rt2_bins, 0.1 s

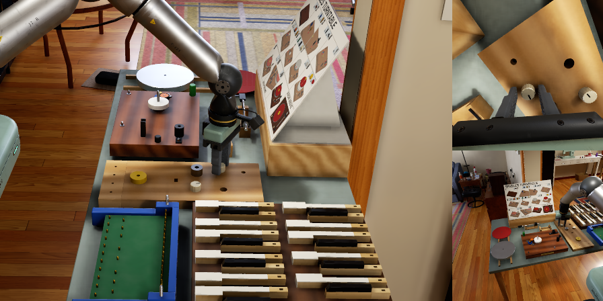R 620 119 798, 0 0 -100, -45 -89 0, 36. Base. Camera 542 -1275 1673, 5 86 -51, 100 -4 5

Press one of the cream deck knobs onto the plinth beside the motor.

0 128 128 128 128 128 128 255 128 128 128
